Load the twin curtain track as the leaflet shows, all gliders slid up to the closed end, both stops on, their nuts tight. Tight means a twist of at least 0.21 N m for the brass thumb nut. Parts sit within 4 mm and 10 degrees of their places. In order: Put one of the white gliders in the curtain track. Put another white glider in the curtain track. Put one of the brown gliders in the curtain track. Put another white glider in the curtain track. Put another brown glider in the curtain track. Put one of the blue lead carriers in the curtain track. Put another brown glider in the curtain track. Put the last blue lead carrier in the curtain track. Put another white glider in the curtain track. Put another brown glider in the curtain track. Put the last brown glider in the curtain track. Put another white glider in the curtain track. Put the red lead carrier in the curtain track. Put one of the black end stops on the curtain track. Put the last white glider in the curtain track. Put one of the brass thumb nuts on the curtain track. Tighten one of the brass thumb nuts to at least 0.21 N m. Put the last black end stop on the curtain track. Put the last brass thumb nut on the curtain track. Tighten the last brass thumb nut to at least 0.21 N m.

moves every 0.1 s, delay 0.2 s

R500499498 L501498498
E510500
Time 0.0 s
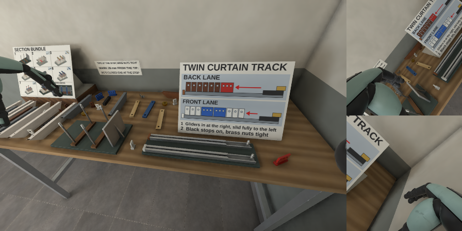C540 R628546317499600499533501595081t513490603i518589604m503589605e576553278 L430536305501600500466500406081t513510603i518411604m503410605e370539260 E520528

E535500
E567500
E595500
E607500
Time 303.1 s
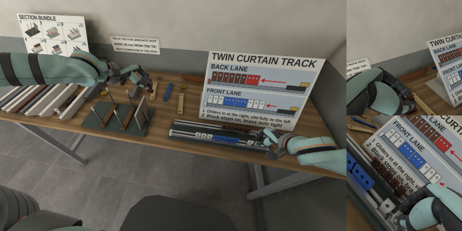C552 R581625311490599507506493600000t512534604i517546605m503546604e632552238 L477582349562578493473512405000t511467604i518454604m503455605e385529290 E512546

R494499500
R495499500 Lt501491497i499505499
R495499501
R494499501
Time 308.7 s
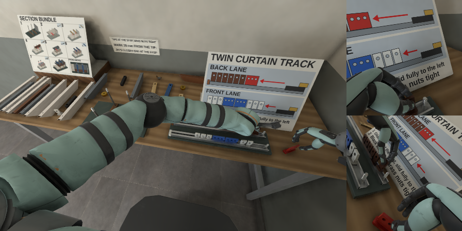C552 R617621308490599502477495597017t512524605i517554605m503554605e633539224 L586623327559579482479494402000t512467604i518454604m503455605e483567307 E512546

hold
hold
L498498499
R497498499
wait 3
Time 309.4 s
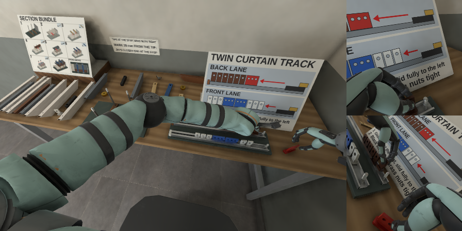C552 R616622308490599502477495597017t512524605i517554605m503554605e633539224 L586623327559579482479494402000t512467604i518454604m503455605e482567307 E512546

R499499499
L499499500501500501500
R498498499 L499500500500501501500
L499500500498501501500
L498501501497500501500
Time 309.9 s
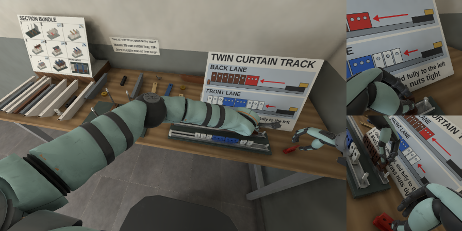C552 R616622308490599502477495597017t512524605i517554605m503554605e633539224 L586624327558579482479494403000t512467604i518454604m503455605e483567307 E512546

L498501500
L498501500
L499500500
L499499500
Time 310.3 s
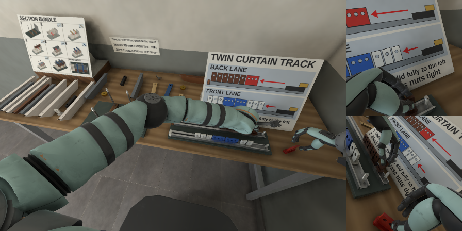C552 R616622308490599502477495597017t512524605i517554605m503554605e633539224 L586625328557579480479491403000t512467604i518454604m503455605e483568306 E512546

L499498501
L499499501501500499500
L498500499504500499500
L498500497507500499500
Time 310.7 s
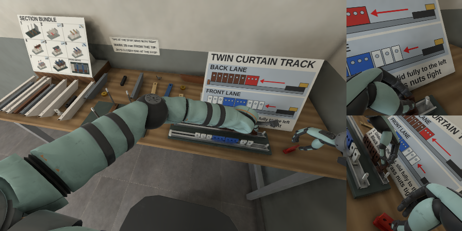C552 R616622308490599502477495597017t512524605i517554605m503554605e633539224 L586625328557579480479491403000t512467604i518454604m503455605e484568306 E512546

L498501496508500498500
L498502495509500498500
L498501495509500498500
L498500495507500498500e501503498
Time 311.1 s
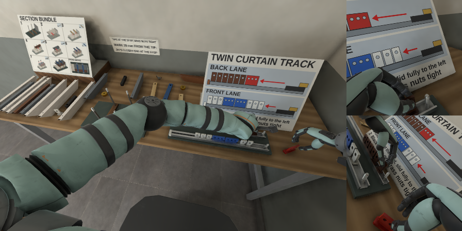C552 R616622308490599502477495597017t512524605i517554605m503554605e633539224 L586626328559580488478501402000t513467604i518454604m503455605e483570306 E512546

L498499497504500499500
hold
L499499499
hold
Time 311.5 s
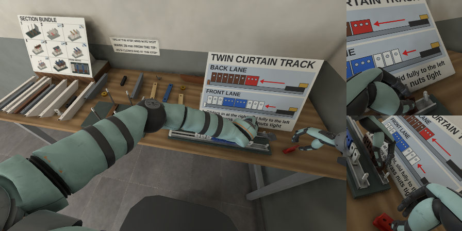C552 R617622308490599502477495597017t512524605i517554605m503554605e633539224 L586627327560579495479510403000t513467604i518454604m503455605e482571306 E512546

hold
hold
R499500499500499500500 L497498499
R499502499 L496498500t500492498i499505499
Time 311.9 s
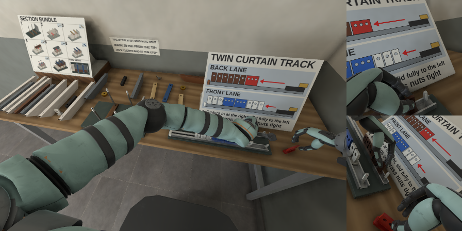C552 R617622308490599502477495597017t512524605i517554605m503554605e633539224 L586627327560579495479510403000t513467604i518454604m503455605e482571306 E512546

R498502499500499500500 L494498500
R498501499 L493498500
R499502499500499500500 L493499500
R499502500 L493499500
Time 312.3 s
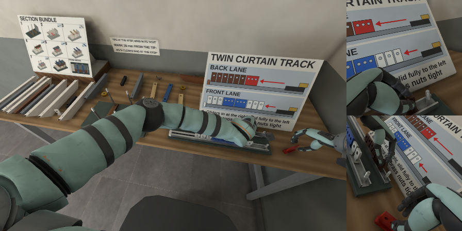C552 R616623308489599502475496597017t512524605i517554605m503554605e633540225 L584627327560580495479510403000t513467604i517454605m503455605e481571306 E512546

R499502499 L493499500
R499502499500499500500 L494499500
R498501499 L494499500
R498501499 L493499501
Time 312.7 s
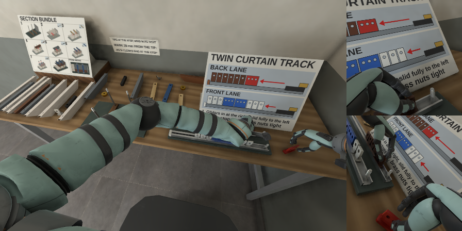C552 R617625308489599502474496597017t512524605i517554605m503554605e633541225 L582627327561579495479510403000t513467604i517454605m503455605e478572308 E512546

R498501499 L492498501
R498501500 L493498500
R499500500 L493499500
R499500499 L493499500
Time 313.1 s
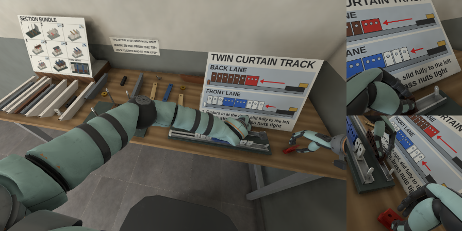C552 R617626308489599502474496596017t512524605i517554605m503554605e633542225 L579626328561579495479510403000t512467605i517454605m503455605e476572309 E512546

R499500499 L493498500
R498500499 L494498500t499492497
R498500500 L494499500
R499500500 L493499501
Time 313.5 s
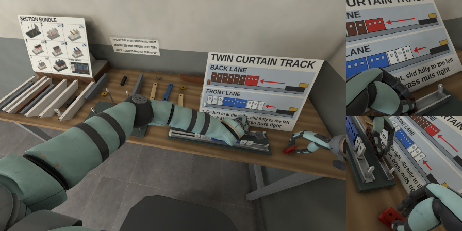C552 R617627308489599502474496596017t512524605i517554605m503554605e633543226 L577626328561579495479510403000t512467604i517454605m503455605e473572311 E512546

R499501499 L493498501e497497503
R499501499 L494498500
L494499500
R499500500 L493499500
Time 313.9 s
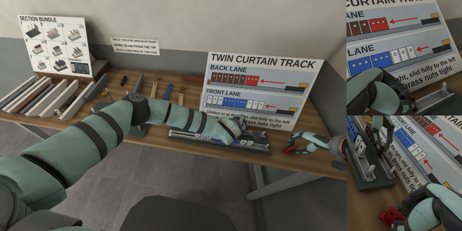C552 R617628308489599502474496596017t512524605i517554605m503554605e633543226 L575626329560579495478510403000t512467604i517454605m503455605e471572312 E512546

L494498500
R498499499
R498499499 L498499500
hold
